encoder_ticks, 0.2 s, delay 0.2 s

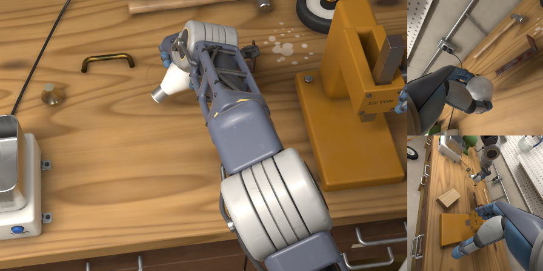R joints -1 -44 -30 139 -6 47 -25, 381 -260 276, 0 0 -100, 100 0 0, 81, tips 13 -10 103, 18 89 104, 3 89 105, -11 90 102. L joints -11 43 29 76 -39 32 27, 788 -187 155, 1 1 -100, -89 46 0, 50, tips 13 -9 105, 17 -71 105, 3 -72 105, -10 -67 102. Torso joints 555. Camera 342 368 1082, 31 -43 -85, -80 -60 1
2033,1548,1703,3626,1983,2584,1762,81,13,-10,103,18,89,104,3,89,105,-11,90,102,1926,2532,2383,2916,1601,2407,2352,50,13,-9,105,17,-71,105,3,-72,105,-10,-67,102,555

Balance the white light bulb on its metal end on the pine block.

2034,1548,1705,3625,1983,2586,1763,81,13,-10,103,18,89,104,3,89,105,-11,90,102,2112,2479,2558,3106,1720,2293,2332,35,13,-26,102,17,-61,104,3,-65,104,-10,-66,102,554
